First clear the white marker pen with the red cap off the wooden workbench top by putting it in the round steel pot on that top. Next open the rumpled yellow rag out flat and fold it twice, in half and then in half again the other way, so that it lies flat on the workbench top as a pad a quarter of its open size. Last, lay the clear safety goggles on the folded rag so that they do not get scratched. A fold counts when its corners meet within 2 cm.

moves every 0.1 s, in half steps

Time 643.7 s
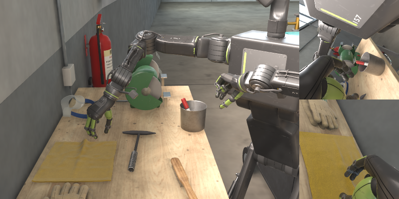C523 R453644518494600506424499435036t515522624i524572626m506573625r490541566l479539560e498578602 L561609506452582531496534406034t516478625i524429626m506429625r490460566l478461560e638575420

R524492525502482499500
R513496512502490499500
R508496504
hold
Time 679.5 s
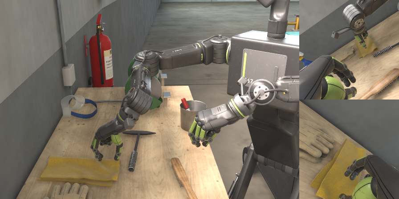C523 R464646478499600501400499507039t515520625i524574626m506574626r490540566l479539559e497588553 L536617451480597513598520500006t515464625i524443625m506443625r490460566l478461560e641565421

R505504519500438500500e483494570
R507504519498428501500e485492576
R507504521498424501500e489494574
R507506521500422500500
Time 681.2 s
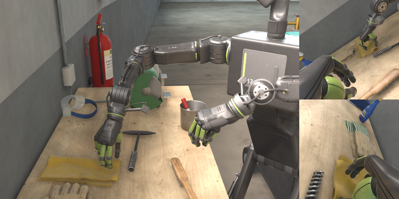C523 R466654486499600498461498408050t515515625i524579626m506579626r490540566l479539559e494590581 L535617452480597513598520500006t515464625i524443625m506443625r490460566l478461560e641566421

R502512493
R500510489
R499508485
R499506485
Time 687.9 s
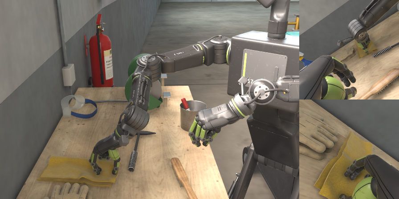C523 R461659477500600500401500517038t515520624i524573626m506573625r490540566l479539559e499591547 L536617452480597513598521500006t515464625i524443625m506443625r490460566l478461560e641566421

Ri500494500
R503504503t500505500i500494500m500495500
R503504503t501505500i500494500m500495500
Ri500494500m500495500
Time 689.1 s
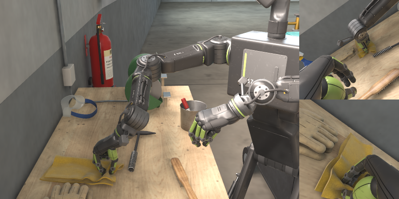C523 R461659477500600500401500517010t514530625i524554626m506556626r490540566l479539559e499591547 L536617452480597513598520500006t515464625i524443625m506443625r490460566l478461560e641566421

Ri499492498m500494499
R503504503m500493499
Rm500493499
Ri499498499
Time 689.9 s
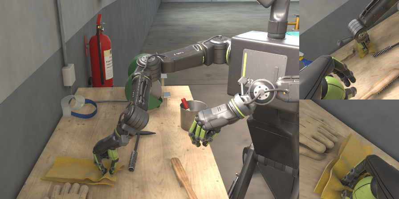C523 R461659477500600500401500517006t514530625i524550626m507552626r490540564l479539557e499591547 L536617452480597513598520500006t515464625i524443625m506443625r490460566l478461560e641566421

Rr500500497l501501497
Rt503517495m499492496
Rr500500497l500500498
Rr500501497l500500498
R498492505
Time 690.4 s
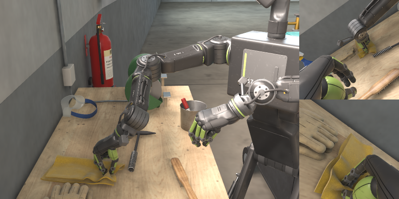C523 R461659477500600500401500517005t514530625i524550626m507552626r490540559l479540554e499591547 L536617452480597513598520500006t515464625i524443625m506443625r490460566l478461560e641566421

R488476507i498491496r500501497l500501498
R476460509l500501498
R467450510r500501498
R459452511i496492497l500501499
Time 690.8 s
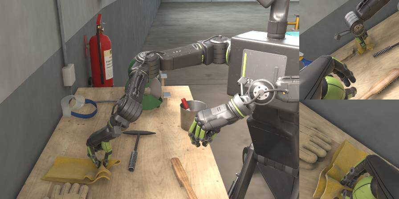C523 R455651479500600500401500517005t514530625i526549625m507552626r490541557l478541551e498588548 L535617452480597513598520500006t515464625i524443625m506443625r490460566l478461560e641566421

R451456511r500501499
R443464512r500501499
R441472513501502502500
R448482510r500501499
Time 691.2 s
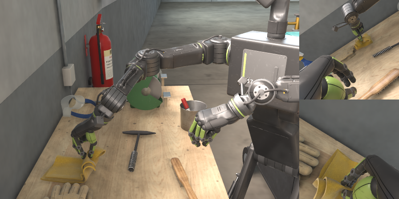C523 R443645481500600500402500518005t513530625i524549625m507551626r490542556l478542551e498586547 L535617452480597513598520500006t515464625i524443625m506443625r490460566l478461560e641566421

R460488508
R479492506
hold
R503496501
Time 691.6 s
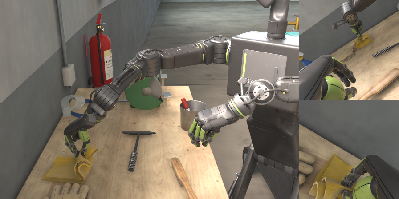C523 R438644482500600500402500518005t513530625i524549625m507551626r490543556l478542551e499585546 L535617452480597513598520500006t515464625i524443625m506443625r490460566l478461560e641566421

hold
hold
R485508505495502508500
R469518509489504517500
R464526511488506515500
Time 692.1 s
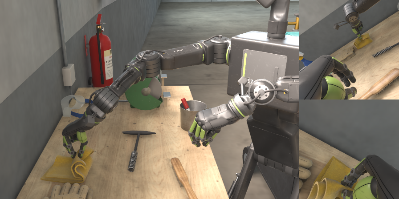C523 R435646482494600497402494519005t513530625i524549625m507552626r490543556l478542551e499587547 L536617452480597513598520500006t515464625i524443625m506443625r490460566l478461560e641566421

R465526510491504512500e504514488
R471524508e508514482
R479520506
R491514503
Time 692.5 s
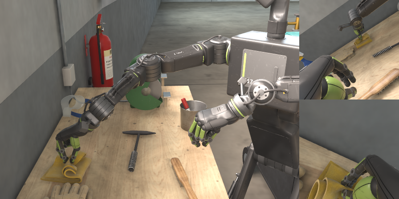C523 R428652484489599493403491521005t513531625i524549625m507552626r490543556l478542551e500590545 L535618452480597513598520500006t515464625i524443625m506443625r490460566l478461560e641566421

hold
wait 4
R501496504
hold
hold
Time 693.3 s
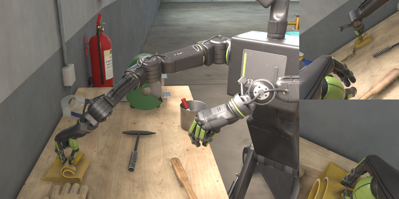C523 R427652484489599493403490521005t513531625i524549625m507552626r490543556l478542551e500591545 L535617452480597513598520500006t515464625i524443625m506443625r490460566l478461560e641566421

hold
R500492506497508503500
R495488510494514506500
R493494511495510504500
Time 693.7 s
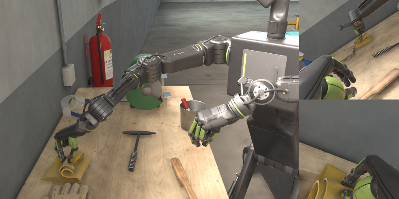C523 R426651485486599492404489527005t513531625i524549625m507552626r490543556l478542551e500591545 L535617452480597513598520500006t515464625i524443625m506443625r490460566l478461560e641566421

R495504508498504501500
hold
hold
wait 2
R503498503t503510497i500500499m499500498r500499502l500500501
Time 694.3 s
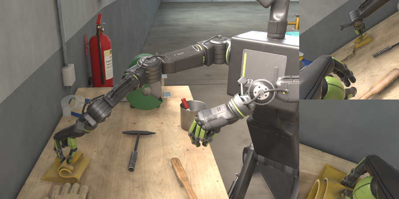C523 R425652485486599491405489528005t513531625i524549625m507552626r490543556l478542551e500591545 L535617452480597513598520500006t515464625i524443625m506443625r490460566l478461560e641566421

Rt502497500i501515502m500514500r500498506l501498505
Rt502488499i500523501m499521499r500497507
Rt502485500i500527499m500521499r500499507l501498506
hold
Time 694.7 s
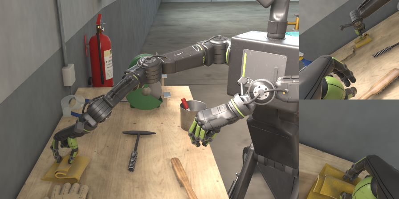C523 R425652486486599491405489528032t515522624i524568627m506571625r490540563l479539556e500591545 L535617452480597513598520500006t515464625i524443625m506443625r490460566l478461560e641566421

Rt500495500i500509498m500506500r500501503
Rr500500502l500500502
hold
hold
R503492501
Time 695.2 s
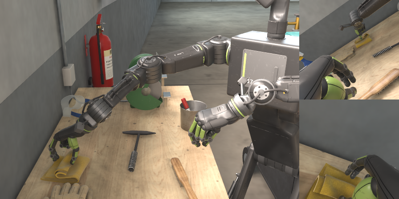C523 R425652486486599491405489528045t515517624i524577625m506577625r490540566l479539560e500591545 L535617452480597513598520500006t515464625i524443625m506443625r490460566l478461560e641566421

R501472502
R502450506
R511434517
R517430528
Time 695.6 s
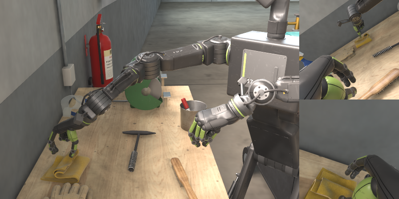C523 R425646486486599491405489528045t515517624i524577625m506577625r490540566l479539560e498587549 L535617452480597513598520500006t515464625i524443625m506443625r490460566l478461560e641566421

R517442530
R517460524e489474529
R511478513
hold
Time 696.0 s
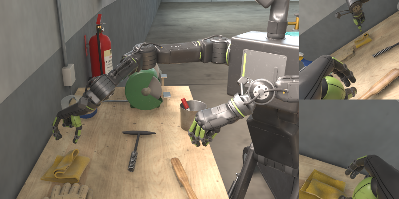C523 R428635491485599491405488528045t515517624i524577625m506577625r490540566l479539560e495581557 L535617452480597513598520500006t515464625i524443625m506443625r490460566l478461560e641566421

R503498501500502500500
hold
hold
R503500501500498500500t500498500i500503500m500503500
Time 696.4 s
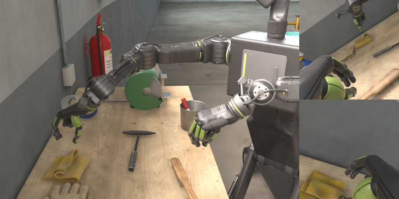C523 R428635491485599491405488529045t515517624i524577625m506577625r490540566l479539560e495581556 L535617452480597513598520500006t515464625i524443625m506443625r490460566l478461560e641566421

R499518492501496502500
R497540480501492504500t500498500m500502500
R496554472502488506500
R495558470502488506500
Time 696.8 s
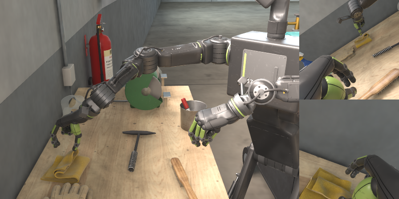C523 R427643488484598491404486524050t515515624i524579625m506579625r490540566l479539560e497586553 L535617452480597513598520500006t515464625i524443625m506443625r490460566l478461560e641566421

R496554478501492504500
R500548487501496502500
R501540497
R504532501
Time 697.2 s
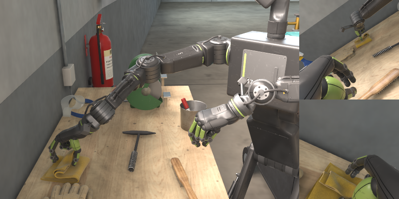C523 R426654484483598492403485520050t515515624i524580625m506579625r490540566l479539560e499592547 L535617452480597513598520500006t515464625i524443625m506443625r490460566l478461560e641566421

R503518503
R503508501
R503504501
R504502505500498500500
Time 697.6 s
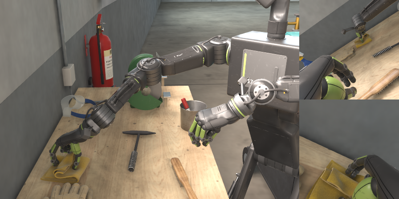C523 R426657484483598491403485520050t515515624i524580625m506579625r490540566l479539560e500594546 L536617452480597513598521500006t515464625i524443625m506443625r490460566l478461560e641566421

R501502521502496499500t500499500
R495502540504494499500
R494502555506492498500
R496502559508490497500
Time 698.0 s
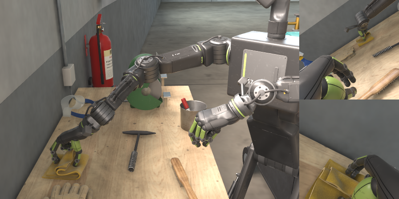C523 R425657490484598493402485515050t517515624i524580625m506579625r490540566l479539560e497593554 L536617451480597513598520500006t515464625i524443625m506443625r490460566l478461560e641566421

R496502559508490497500t497499500
R495502557507490495500
R496504553507492495500
R497502544506494498500t496498500
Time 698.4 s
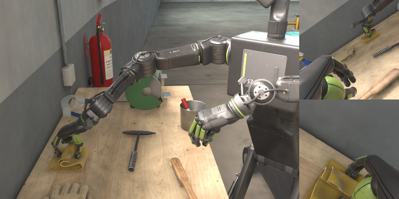C523 R424657501487599496401488508050t516515624i524580625m506579625r490540566l479539560e494592565 L536617452480597513598520500006t515464625i524443625m506443625r490460566l478461560e641566421

R499502528t496498501
hold
hold
hold
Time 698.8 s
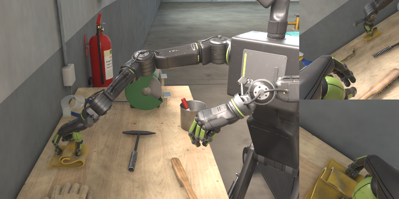C523 R423657505488599497401488506050t515514625i524580625m506579625r490540566l479539560e494592568 L536617452480597513598520500006t515464625i524443625m506443625r490460566l478461560e641566421

R499496504
R497488503
R493490505
R492494503t499500499
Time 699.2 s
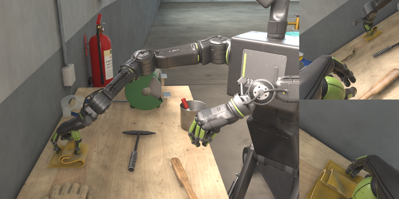C523 R422656505488599497401488506052t513513625i524580625m506579625r490540566l479539560e494591568 L535617452480597513598520500006t515464625i524443625m506443625r490460566l478461560e641566421

R496496501
R500496500
Rt501501499
Rt502505500i500495500m500495500
Rt502505500
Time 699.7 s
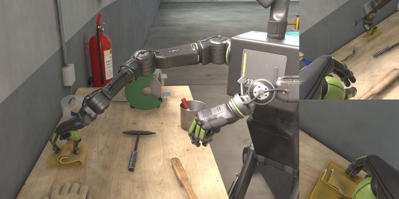C523 R421655505488599497401488506050t513514624i524579625m506579625r490540566l479539560e494591567 L535617452480597513598520500006t515464625i524443625m506443625r490460566l478461560e641566421

Rt502505500m500495500
Rt501504500i500496500m500495500
Rt500504500i500496500m500495500
Ri500496500m500495500
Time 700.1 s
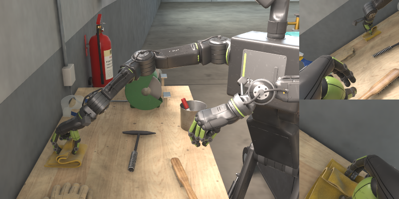C523 R421655505488599497401488506038t515519624i524573625m506572625r490540566l479539560e494591567 L535617452480597513598520500006t515464625i524443625m506443625r490460566l478461560e641566421

Rt500504500i500496500m500495500
Rt500504500i500496500m500495500
Rt500504500i500496500m500495500
Rt500504500i500496500m500495500
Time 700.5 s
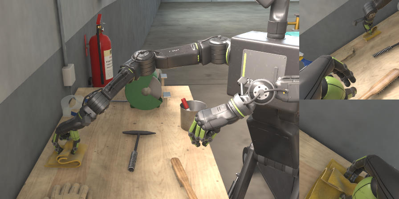C523 R421655505488599497401488506030t515522624i524568625m506566625r490540566l479539560e494591567 L535617452480597513598520500006t515464625i524443625m506443625r490460566l478461560e641566421

Rt500504500i500496500m500495500
Rt500505500i500496500m500495500
Rt500505500i500496500m500495500
Rt500505500i500496500m500495500
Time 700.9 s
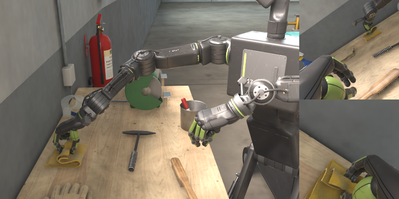C523 R421655505488599497401488506021t515526624i524564625m506561625r490540566l479539560e494591567 L535617452480597513598520500006t515464625i524443625m506443625r490460566l478461560e641566421

Rt500505500i500496500m500495500
Rt500506500i500496500m500494500
Ri500495500m500494499
Rt500507499i500495500m500493499
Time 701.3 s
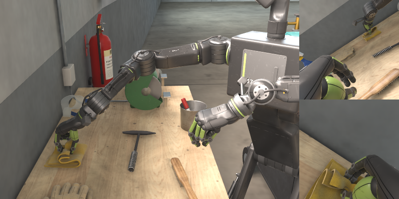C523 R421655505488599497401488506014t515529625i524559625m507556627r490540566l479539560e494591567 L535617452480597513598520500006t515464625i524443625m506443625r490460566l478461560e641566421

Rt500503499i500495500m500492499
Ri499494500
Ri499494500m499493499
Ri499494499
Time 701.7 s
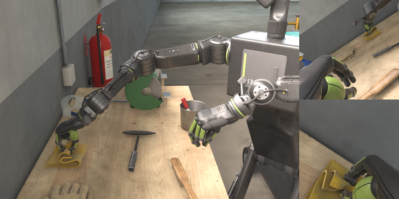C523 R421655505488599497401488506009t516529625i524553626m507552627r490540566l479539560e494591567 L535617452480597513598520500006t515464625i524443625m506443625r490460566l478461560e641566421

Ri500494498m499496498
Rt500509498i499496498m499494496r500500499l500500499
Rt500515496i499495498m499492495r500500497l500500497
Rt501517496i498494498m499491496l501500497
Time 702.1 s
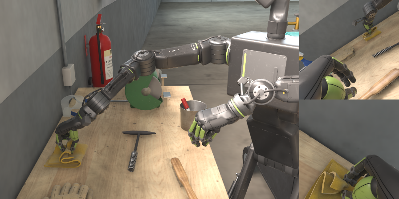C523 R421655505488599497401488506005t515529625i524550625m506550626r490540566l478539559e494591567 L535617452480597513598520500006t515464625i524443625m506443625r490460566l478461560e641566421

Rt501516496r500500497
Rr500500497l501501497
Rt501516495m500491495
Rr500500497
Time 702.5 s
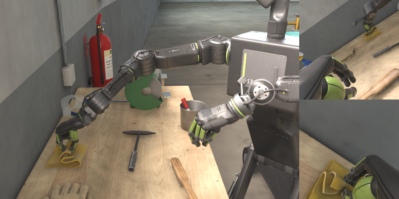C523 R421655505488599497401488506003t515531625i524550625m506549627r490540561l479540555e494591567 L535617452480597513598520500006t515464625i524443625m506443625r490460566l478461560e641566421

Ri498493497r500500497l500500498
Rl500500498
Rr500501497l500500498
R506494500l500501498
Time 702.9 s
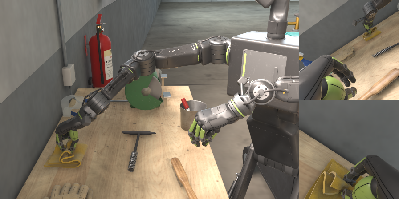C523 R421655505488599497401488506003t516531625i524549625m508549626r491541558l479540553e494591567 L535617452480597513598520500006t515464625i524443625m506443625r490460566l478461560e641566421

R519480500r499501498
R532464499r499501499
R544450499502498499500l500501499
R555448499r500502499e497470520
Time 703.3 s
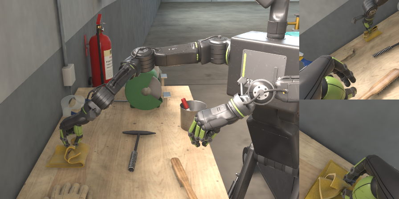C523 R427649505488599498401488506003t516531625i524549625m508549626r490542556l478541551e493588572 L535617452480597513598520500006t515464625i524443625m506443625r490460566l478461560e641566421

R568452499502500495500
R577464496504500492500
R582482496505498490500
R582494496505498490500
